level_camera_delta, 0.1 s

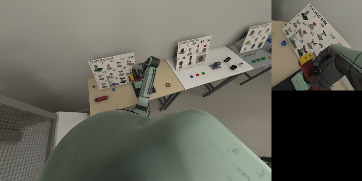R 17 654 533, 1 100 0, -68 0 74, 31, tips 20 30 149, 31 80 150, 8 80 150, -13 48 80. Base. Head -34 60. Camera 830, 0 87 50, 100 0 0

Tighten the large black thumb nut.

R500499500500507501497t499504499i499499500m500498500r500500500 B500500500 E501500
